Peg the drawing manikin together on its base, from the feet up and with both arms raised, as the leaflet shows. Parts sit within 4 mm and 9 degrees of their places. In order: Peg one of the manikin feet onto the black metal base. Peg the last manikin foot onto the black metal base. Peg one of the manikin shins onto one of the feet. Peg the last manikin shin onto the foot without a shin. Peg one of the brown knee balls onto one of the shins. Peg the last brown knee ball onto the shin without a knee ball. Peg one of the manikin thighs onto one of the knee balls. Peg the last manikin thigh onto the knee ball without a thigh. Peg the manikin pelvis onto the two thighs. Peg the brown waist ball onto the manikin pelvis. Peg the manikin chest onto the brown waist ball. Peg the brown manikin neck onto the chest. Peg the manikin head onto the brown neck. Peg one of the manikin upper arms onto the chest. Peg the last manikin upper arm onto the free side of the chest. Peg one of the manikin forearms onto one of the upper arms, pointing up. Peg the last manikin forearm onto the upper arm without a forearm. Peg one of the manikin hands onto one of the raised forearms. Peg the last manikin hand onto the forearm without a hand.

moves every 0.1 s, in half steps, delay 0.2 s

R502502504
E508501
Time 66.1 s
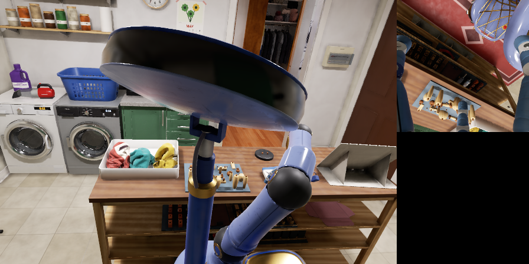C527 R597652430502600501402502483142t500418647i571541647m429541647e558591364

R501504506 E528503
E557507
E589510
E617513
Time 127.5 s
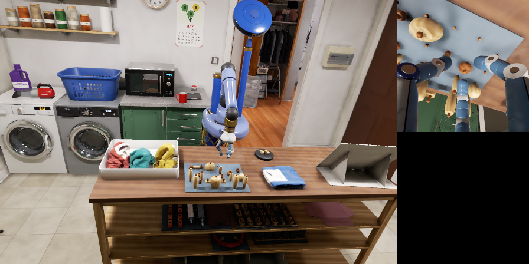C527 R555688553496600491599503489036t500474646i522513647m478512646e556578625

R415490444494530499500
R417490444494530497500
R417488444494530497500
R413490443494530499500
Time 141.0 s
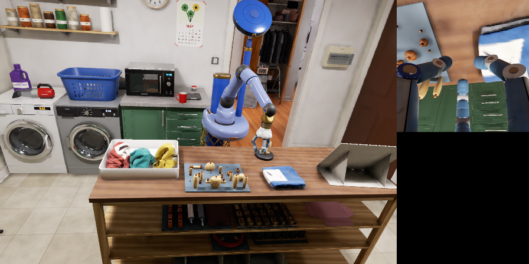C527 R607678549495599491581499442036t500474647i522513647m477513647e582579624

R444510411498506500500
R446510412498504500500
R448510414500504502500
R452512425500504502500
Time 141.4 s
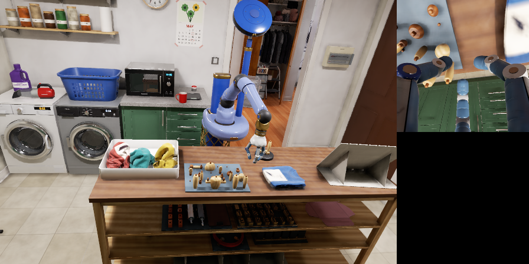C527 R593680530494600492579500439036t500474647i522513647m477513647e578590611

R462512440498504500500
R474518458
R482526473
R492528485
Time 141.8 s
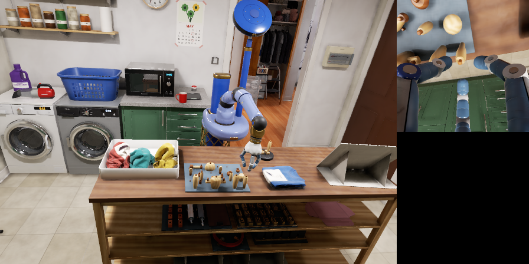C527 R584683515494600493577501436036t500474647i522513647m477513647e576608599

R499524494
R500512498
R500504500
hold
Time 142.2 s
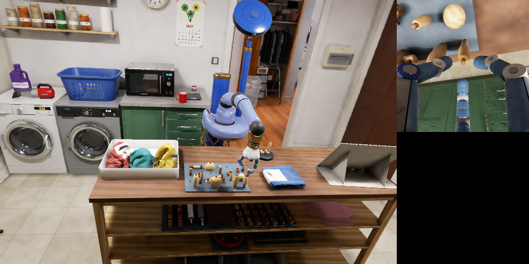C527 R582688512493600493577501436036t500474647i522513647m477513647e575615596

hold
R500512500
R498526502
R498540502
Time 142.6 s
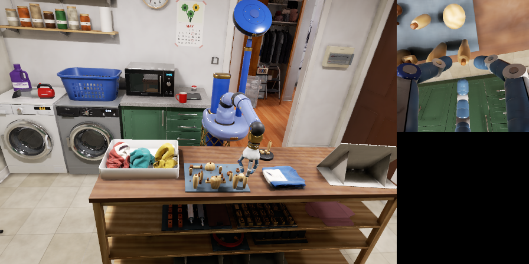C527 R582689511493599492577500436036t500474647i522513647m477513647e575615596

R498548502
R498540500
R500524500
R502510500
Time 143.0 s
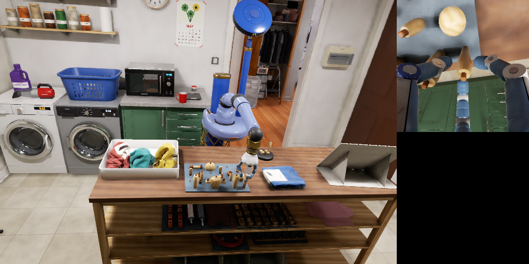C527 R581698512493599493577501436036t500474647i522513647m477513647e575618596

hold
hold
Rt500506500i495497500m505497500
hold
Rt500506500i495497500m505497500
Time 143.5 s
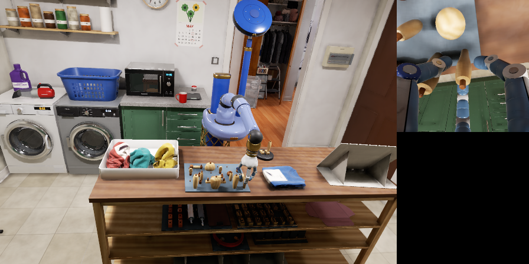C527 R581700512493599492577500436036t500474647i522513647m477513647e575619595

Rt500506499i494496499m506497499
Rt500503499i496498498m504498498
Rt500506498i492495497m508496497
Rt500508497i490494495m510494495
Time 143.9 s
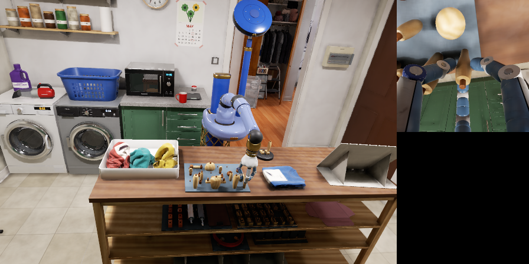C527 R581700512493599492577500436022t500482647i517510647m483510647e575619595

hold
R498498500
R498494500
R500488500
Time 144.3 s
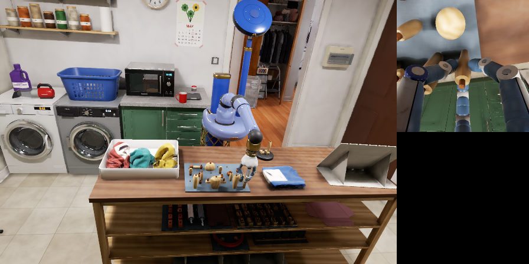C527 R581700512493599492577500436018t500484646i515509646m485509646e575619595

R500484500
R500476500
R500464500
R502460500
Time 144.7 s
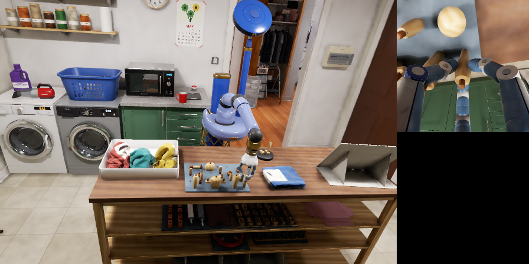C527 R581698512493599492577500436018t500484646i515509646m485509646e575618595

R502464500
R500476500
R500490500
R500498500
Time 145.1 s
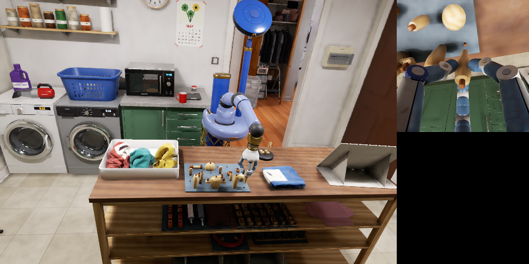C527 R582690512493599492577500436018t500484646i515509646m485509646e575615596

hold
hold
R500484500
R502470502
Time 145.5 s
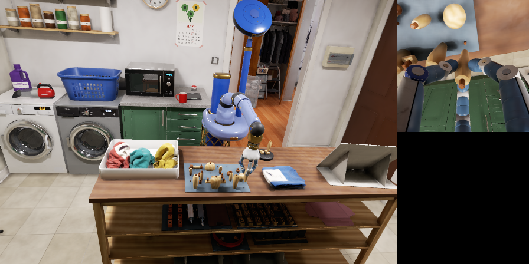C527 R582689512493599492577500436018t500484646i515509646m485509646e575615596

R506466513
R511468524500498502500
R521480539502492500500
R531492555502488500500
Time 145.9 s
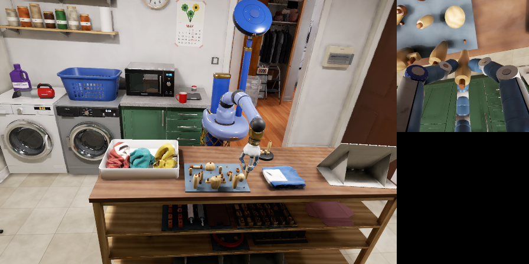C527 R582683513493599492577500437018t500484646i515509646m485509646e575612598

R540498572502484500500
R548496588502480500500
R550496592502480500500
R550498592502480500500
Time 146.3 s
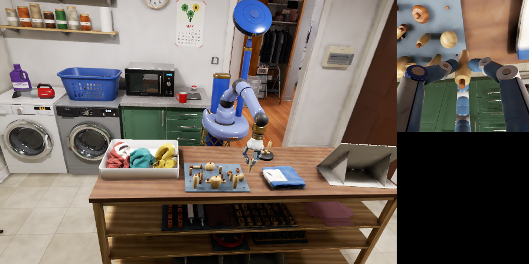C527 R590681527493599492584501445018t500484646i515509646m485509646e576597606

R548498592502480500500
R548498592504480501500
R550500592504478501500
R550502592502478500500
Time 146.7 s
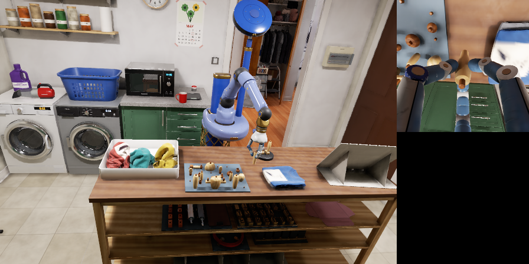C527 R601681547494599491591502459018t500484646i515508646m485509646e578582619

R549500594502480498500
R549498594504480499500
R548500590504478501500
R550504588502478500500
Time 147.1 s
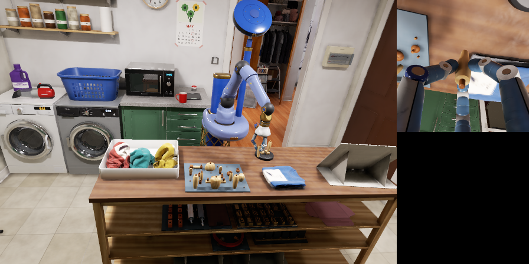C527 R612681568496599491597502474018t500484646i515508646m485509646e581574631

R550502590502480500500
R546498587502480500500t500507496m508495496
R540498576502482500500
R533500563502486500500
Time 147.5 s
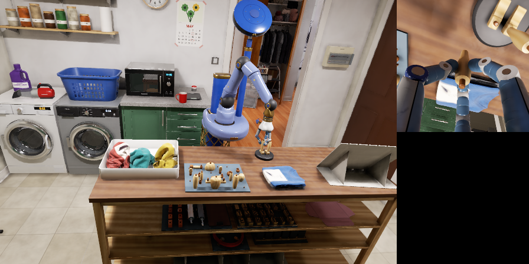C527 R623682588497599490600502490018t500484646i515508646m485509646e583569641

R524510544502490500500
R514522528
R508526513
R503522505
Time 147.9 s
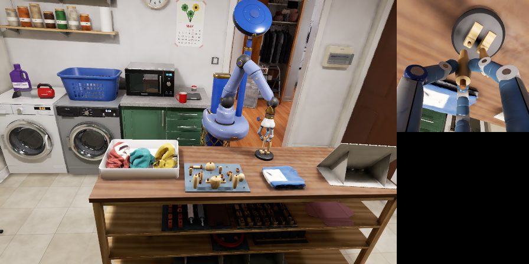C527 R630683600497599490600503500018t500484646i515508646m485509646e585566646

R502512500
R500504500
R498500500500498500500
hold
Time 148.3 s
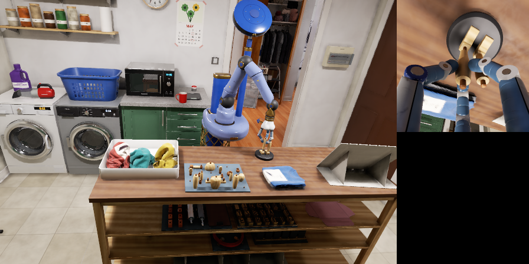C527 R631687602497600491600503500018t500484646i515508646m485509646e587568644

hold
R502504502500500498500
R502506502501500496500
R500506500
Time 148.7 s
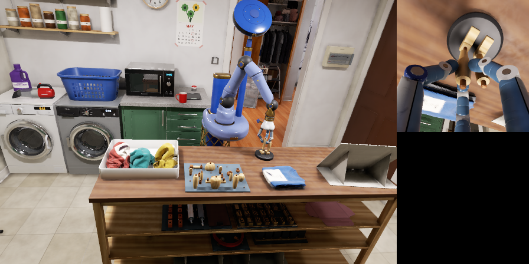C527 R631687602498600491600502501018t500484646i515508646m485509646e587568644

R500508500
R500510500t500506497i490496495
R500510500
R500506500
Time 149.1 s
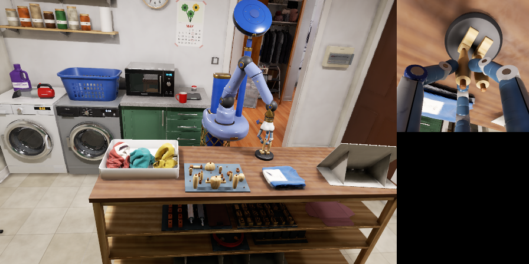C527 R631689602499600491600501501018t500484646i515508646m485509646e587568643

hold
R500500500
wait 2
R500506500
R500512500t500505498i493497497m507497497
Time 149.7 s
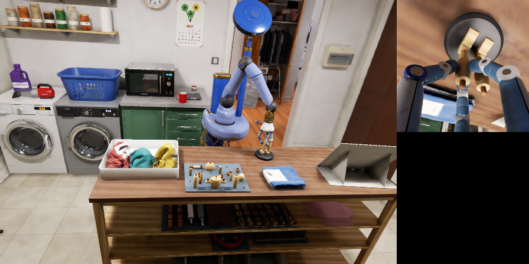C527 R631690602499600491600501501018t500484645i514509646m485508646e588569642

Rt500502499i498499499m502499499
Rt500499500i501500500m499500500
Rt500498500i501501500m499500500
Rt500498500i502501500m499501500
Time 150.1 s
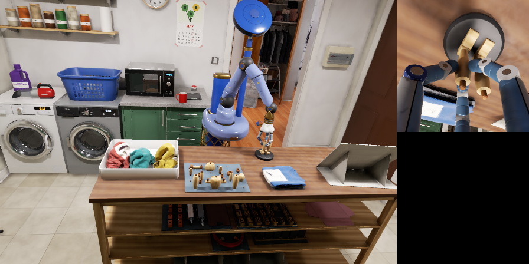C527 R631692602499600491600501501018t500484646i515509646m484509646e588569641

Rt500498500i502501500m498501500
R500500500t500496500i504502500m496503500
Rt500495500i504502500
Rt500496501
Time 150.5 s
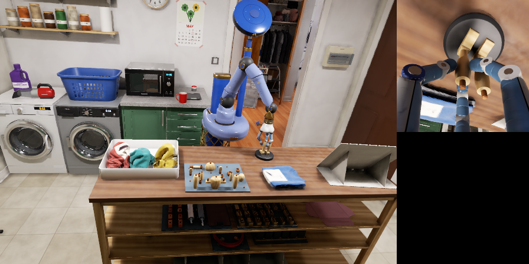C527 R631692602499600491600501501023t500481646i517510646m483509646e588569641

hold
hold
Rt500499500i501500500
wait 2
R500484500
R500466500
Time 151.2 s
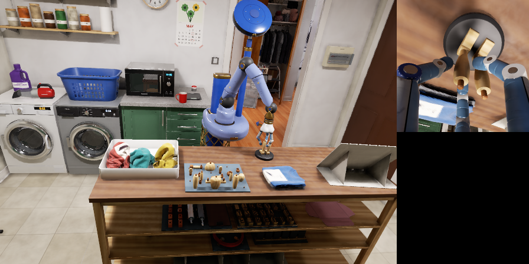C527 R631692602499600491600501501032t500476647i521512646m479512646e588569641

R498448500500502500500
R495436493500506500500t500499500i501501500m499501500
R482440481502514498500
R470456468504524499500
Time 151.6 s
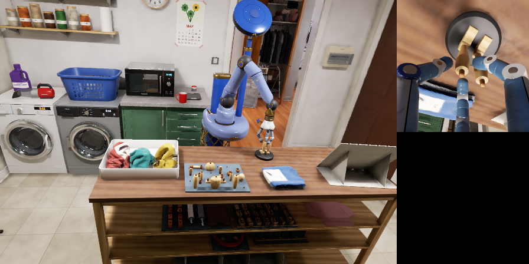C527 R631685602499600491600501500033t500475646i521512646m479512646e586567645

R458484456502528498500
R449508448502530498500
R442520441502532498500
R440524439502534498500
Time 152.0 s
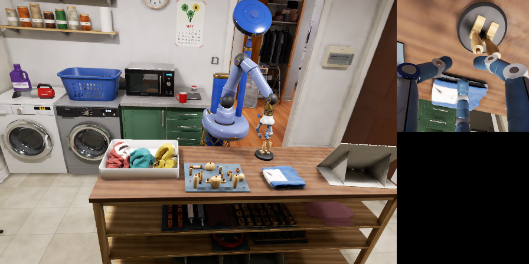C527 R625676595499600493599499484035t500475646i522513646m478513646e581565649

R440526439502534498500
R438528439502534498500
R436530436502536498500
R437530434502536498500
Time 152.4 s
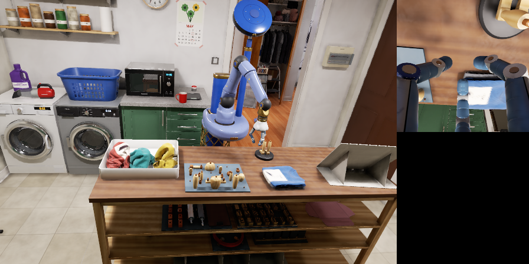C527 R612681582499600495592499460035t500474646i522513646m478513646e579568640

R438528437502534500500e479528451
R438530439500534500500
R440530439500534500500
R442528439502534500500
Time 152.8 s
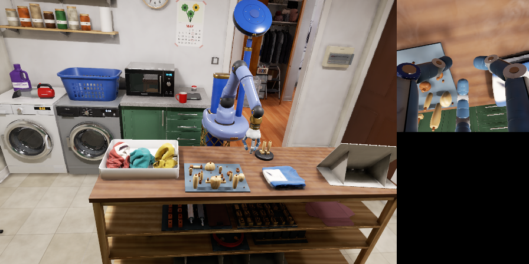C527 R597688568500600498577499436035t500474646i522513646m478513647e575574629

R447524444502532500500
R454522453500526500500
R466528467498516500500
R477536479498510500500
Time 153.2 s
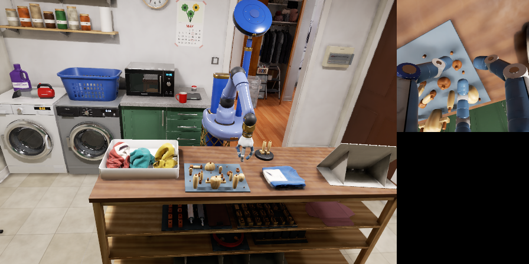C527 R584694555500600501558501419035t500474646i522513646m478513646e572582618

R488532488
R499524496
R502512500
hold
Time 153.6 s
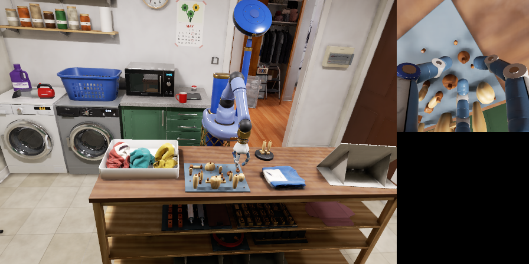C527 R579701549500600501550501414035t500474646i522513646m478513647e570588612

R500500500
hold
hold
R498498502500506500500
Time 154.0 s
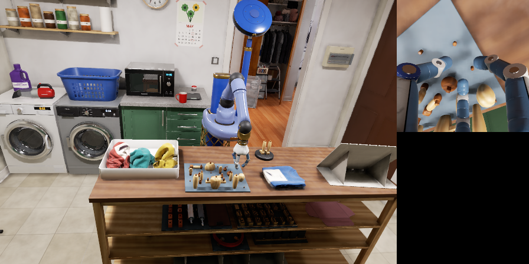C527 R579703549500600500551500414035t500474646i522513646m478513647e570589612

R496496501500512500500
R494496501500520500500
R492496501500528500500
R492494503500534500500
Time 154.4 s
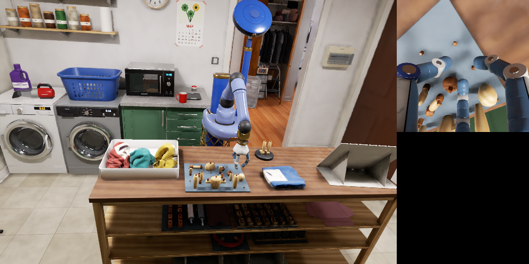C527 R578702549500600500547500412035t500474646i522513646m478513646e570589612

R490494503500536500500
R490494503500534500500
R492494503500536500500
R492494503500536500500
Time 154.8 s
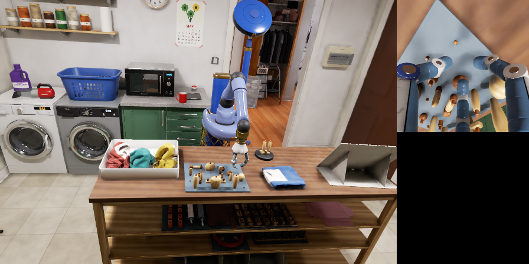C527 R577701550500600500524500403035t500474646i522513646m478513647e571588613

R490494501502536500500
R490494501502534500500
R490494501500534500500
R490494501500532500500
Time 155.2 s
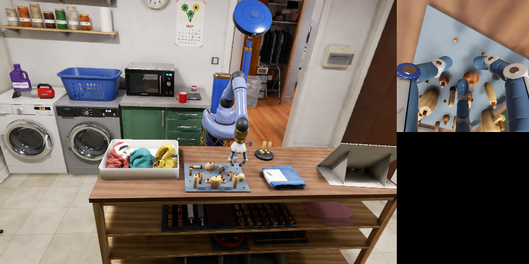C527 R575700550500600501496501400035t500474646i522513646m478513647e573587614

R490496503500530500500
R488504502500520500500
R485510504500512500500
R490516503
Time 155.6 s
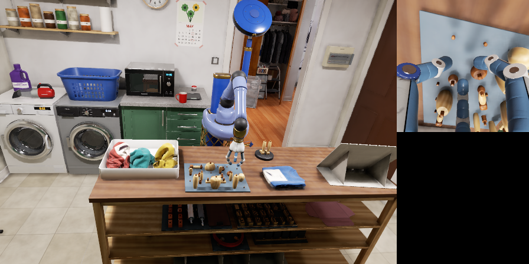C527 R572699550500600501471501404035t500474646i522513646m478513647e574586614

R496520499
R500514500
hold
hold
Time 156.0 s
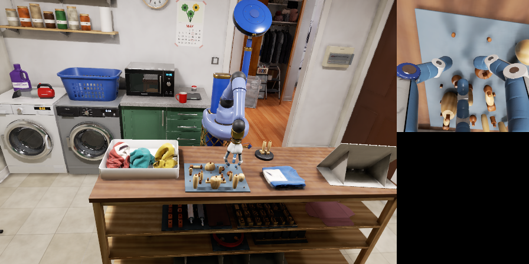C527 R570702551501600501466501406035t500474646i522513646m478513646e573588613

hold
R500484500
R498470502
R492470503500496500500
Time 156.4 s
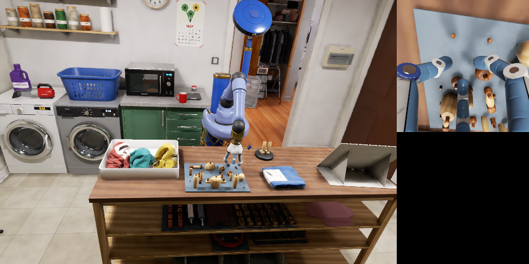C527 R570703551500600501466501406035t500474646i522513646m478513647e573588613

R488478502500490500500
R488488500500478500500
R490496501500470500500
R490500501500466500500
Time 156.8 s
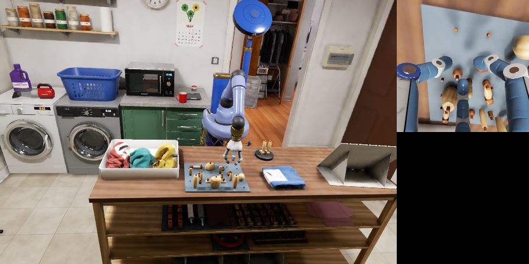C527 R569697551500600500470500405035t500474646i522513646m478513647e572585616

R490500501500464500500
R490500501500464500500
R490502501500464500500
R490502501500464500500
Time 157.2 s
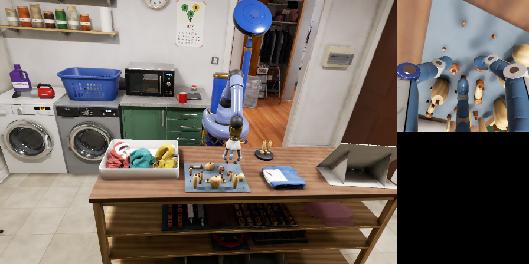C527 R566697551500600500495500400035t500474646i522513646m478513647e569585616

R490500499500464500500
R490500501500464500500
R490500501500464500500
R492500501500464500500
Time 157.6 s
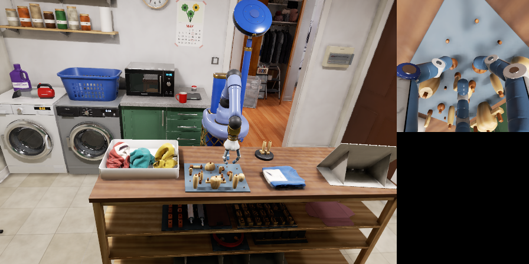C527 R564697551500600500523500403035t500474646i522513646m478513647e566585616

R490500501500466500500
R490500501500466500500
R490500501500464500500
R490500501500464500500
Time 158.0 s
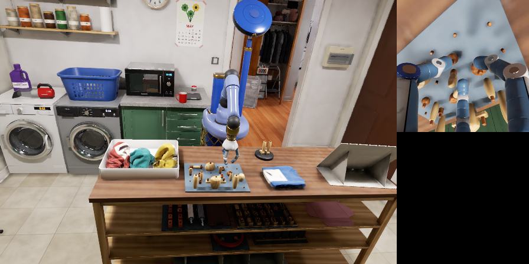C527 R562697551500600500549500413035t500474646i522513646m478513647e562585616

R490500501500464500500
R490500501500464500500
R490500501500464500500
R490500501500464500500
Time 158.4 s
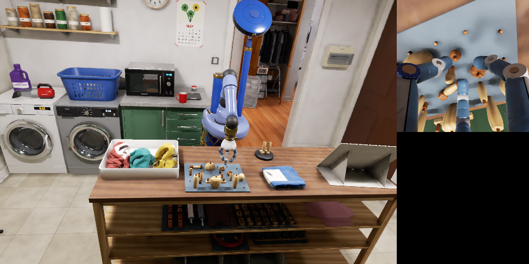C527 R560697551500600500571500430035t500474646i522513646m478513647e559585616

R492500501500466500500
R492500501500470500500
R494500501500474500500
R494502501500480500500
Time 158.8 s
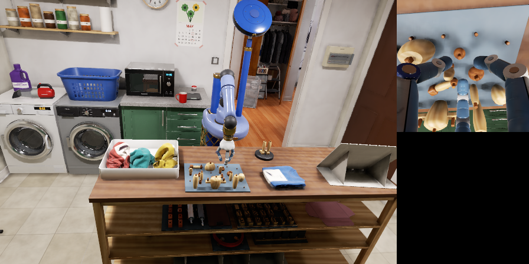C527 R557697551500600500588500452035t500474646i522513646m478513647e556586616

R496504501500488500500
hold
hold
hold
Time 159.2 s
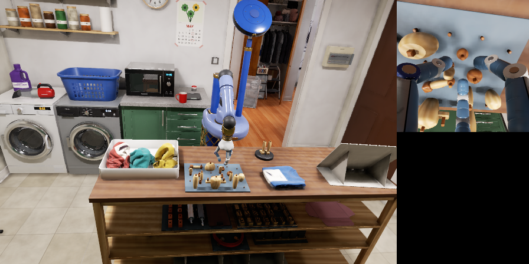C527 R556698552500600500594500466035t500474646i522513646m478513646e554586617

R500512500
R500530500
R498546498
R499554496
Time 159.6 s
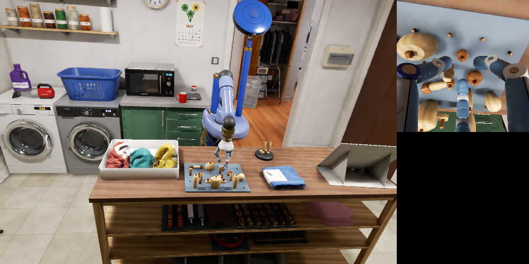C527 R556700552500600500594500466035t500474646i522513646m478513646e553587616

R500546498
R502528502
R500512502
hold
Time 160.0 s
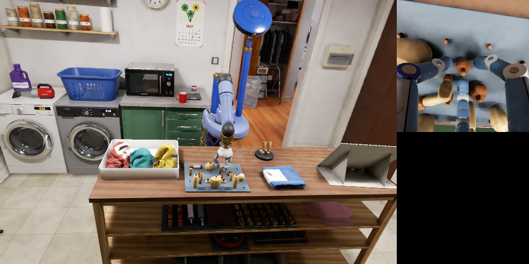C527 R556710551500600501594500466035t500474646i522513646m478513646e553592611

R500500500
Rt500503500i498499500m502499500
Rt500505500i493496500m504498500
Ri492495500
Rt500505500i496498500m504498500
